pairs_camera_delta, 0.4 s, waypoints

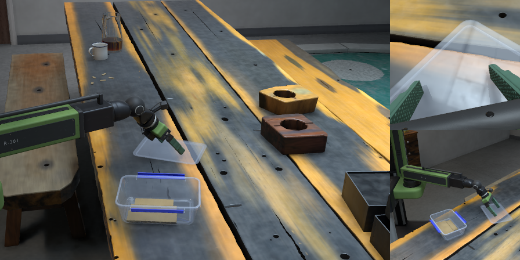R -90 55 2083, 46 53 71, 64 35 -69, 110. Camera 969, 4 -90 -43

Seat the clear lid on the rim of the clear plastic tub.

position x=-49 y=-8 z=+17 rotation rx=-0.2 ry=-11.5 rz=-5.2 grip=+1
